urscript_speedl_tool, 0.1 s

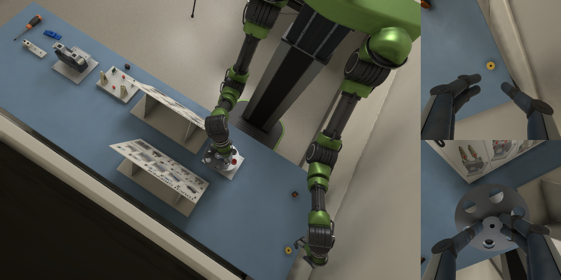R 168 1170 352, -1 100 0, -59 0 81, 27, tips 0 -22 145, 12 22 146, -12 23 146. L 517 1164 -61, 0 100 0, 44 0 -90, 34, tips 0 26 145, 12 -25 146, -12 -25 147. Base. Camera 1328, 10 93 34, 99 -11 0

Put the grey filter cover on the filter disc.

speedl(in_tool([-0.098, -0.037, 0.063, -0.08, 0.02, -0.16]), a=5) # right
rq_move(230) # right
set_thumb([0.000, 0.000, 0.000]) # right
set_index([0.000, 0.000, 0.000]) # right
set_middle([0.000, 0.000, 0.000]) # right
speedl(in_tool([0.000, 0.000, 0.000, 0.00, 0.00, 0.00]), a=5) # left
rq_move(186) # left
set_thumb([0.000, 0.000, 0.000]) # left
set_index([0.000, 0.000, 0.000]) # left
set_middle([0.000, 0.000, 0.000]) # left
set_base([0.000, 0.000, 0.00])
